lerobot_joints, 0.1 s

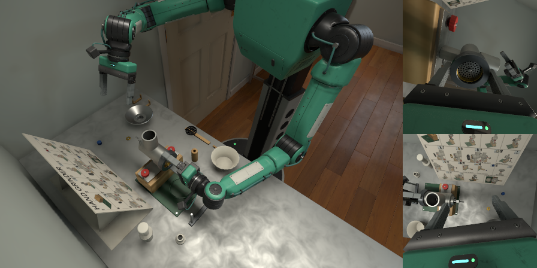R joints 69 35 -60 101 63 -86 27, 671 -132 344, 40 22 -89, 50 -87 1, 93. L joints 14 7 -3 82 96 -73 -164, 613 79 160, 26 -97 0, 15 5 99, 79. Torso joints 821. Base. Camera 788 507 864, -38 -51 -77, -81 58 2
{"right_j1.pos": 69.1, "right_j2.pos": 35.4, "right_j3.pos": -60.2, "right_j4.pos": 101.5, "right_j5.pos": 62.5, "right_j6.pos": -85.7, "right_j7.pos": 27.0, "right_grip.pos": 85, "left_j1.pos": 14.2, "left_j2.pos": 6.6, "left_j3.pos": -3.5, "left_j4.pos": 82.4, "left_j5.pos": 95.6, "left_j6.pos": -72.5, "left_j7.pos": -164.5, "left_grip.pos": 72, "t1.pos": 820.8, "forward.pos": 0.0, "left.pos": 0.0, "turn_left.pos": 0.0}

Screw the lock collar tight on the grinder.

{"right_j1.pos": 69.1, "right_j2.pos": 35.4, "right_j3.pos": -60.2, "right_j4.pos": 101.4, "right_j5.pos": 62.5, "right_j6.pos": -85.6, "right_j7.pos": 26.9, "right_grip.pos": 85, "left_j1.pos": 14.6, "left_j2.pos": 6.8, "left_j3.pos": -3.7, "left_j4.pos": 82.0, "left_j5.pos": 95.2, "left_j6.pos": -72.8, "left_j7.pos": -167.1, "left_grip.pos": 63, "t1.pos": 820.7, "forward.pos": 0.0, "left.pos": 0.0, "turn_left.pos": 0.0}
